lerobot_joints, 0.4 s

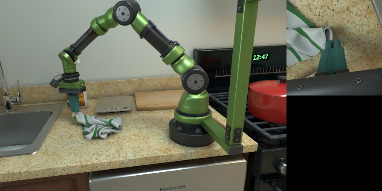R joints 14 40 -16 86 -5 65 62, 442 -206 70, 1 0 -100, 92 -39 1, 2. Camera 271 681 394, -13 -94 -31, -99 15 -4
{"j1.pos": 13.8, "j2.pos": 39.7, "j3.pos": -16.5, "j4.pos": 85.9, "j5.pos": -5.1, "j6.pos": 65.5, "j7.pos": 61.6, "grip.pos": 2}

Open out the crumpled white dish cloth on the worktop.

{"j1.pos": 16.1, "j2.pos": 25.6, "j3.pos": -10.6, "j4.pos": 86.6, "j5.pos": -18.2, "j6.pos": 80.5, "j7.pos": 27.2, "grip.pos": 3}
